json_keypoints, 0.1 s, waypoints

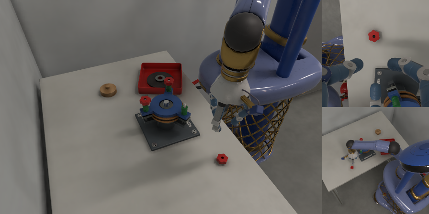R 361 376 155, 0 -1 -100, 91 -42 1, 42, tips 0 -29 146, 25 14 147, -25 15 147. Camera 673 758 647, -25 -68 -69, -94 35 -1
{"arm": {"points": [361.1, 377.1, 275.1, 333.4, 389.2, 155.0, 389.3, 362.9, 155.3], "thumb": [0.0, -28.8, 146.1], "index": [25.3, 14.5, 146.5], "middle": [-24.7, 14.9, 146.5]}}

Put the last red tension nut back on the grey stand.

{"arm": {"points": [357.4, 395.6, 255.5, 327.4, 400.7, 135.4, 388.4, 390.7, 135.7], "thumb": [0.0, -28.6, 146.1], "index": [25.6, 14.0, 146.6], "middle": [-24.8, 14.9, 146.5]}}
